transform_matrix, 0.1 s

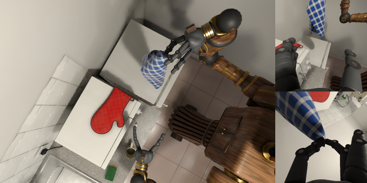R 614 -146 723, 57 68 -46, -45 72 52, 0, tips 0 -1 143, 23 89 140, 0 16 145, -23 78 145. L 499 194 496, 25 -93 -27, -96 -28 5, 126, tips 0 76 145, 23 -74 147, 0 -74 147, -23 -74 147. Camera 616 99 1385, 4 -8 -100, -88 -48 0
right matrix: -0.689 -0.447 0.570 0.614 0.095 0.725 0.682 -0.146 -0.718 0.525 -0.457 0.723; gripper: 0.000; thumb: 0.000 -0.001 0.143; index: 0.023 0.089 0.140; middle: 0.000 0.016 0.145; ring: -0.023 0.078 0.145
left matrix: 0.119 -0.960 0.254 0.499 -0.243 -0.276 -0.930 0.194 0.963 0.049 -0.266 0.496; gripper: 0.126; thumb: 0.000 0.076 0.145; index: 0.023 -0.074 0.147; middle: 0.000 -0.074 0.147; ring: -0.023 -0.074 0.147

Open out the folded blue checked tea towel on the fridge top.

right matrix: -0.558 -0.640 0.529 0.613 -0.082 0.677 0.732 -0.132 -0.826 0.364 -0.430 0.754; thumb: 0.000 0.024 0.125; middle: 0.000 -0.026 0.118; ring: -0.023 0.077 0.146
left matrix: 0.118 -0.960 0.254 0.498 -0.242 -0.276 -0.930 0.195 0.963 0.048 -0.265 0.496
